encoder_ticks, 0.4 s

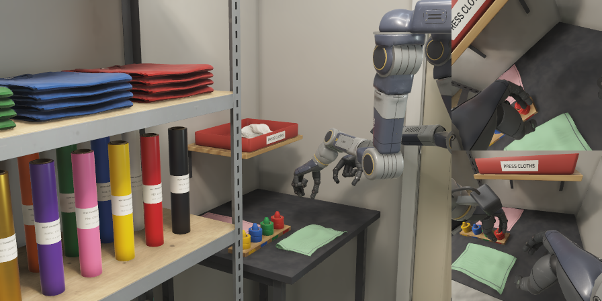R joints 22 -15 0 96 51 -62 -26, 382 -145 926, 0 62 -79, 100 1 0, 50, tips 15 14 124, 23 79 125, 6 79 125, -10 40 66, -21 39 60. L joints -36 13 -3 75 -26 -61 46, 466 -16 895, 0 3 -100, -100 1 0, 28, tips 15 -25 124, 24 -68 125, 6 -68 125, -10 -40 66, -22 -39 59. Torso joints 773. Base. Camera -461 1659 1490, 59 -77 -22, -80 -61 -2
2293,1874,2048,3139,2625,1346,1747,50,15,14,124,23,79,125,6,79,125,-10,40,66,-21,39,60,1635,2191,2016,2899,1748,1360,2569,28,15,-25,124,24,-68,125,6,-68,125,-10,-40,66,-22,-39,59,773,0,0,2048

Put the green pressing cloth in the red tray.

2293,1874,2049,3139,2625,1346,1747,49,15,15,124,23,79,125,6,79,125,-10,40,66,-21,39,60,1569,2224,2046,2890,1739,1329,2607,28,15,-25,124,24,-68,125,6,-68,125,-10,-41,66,-21,-39,59,774,0,0,2048
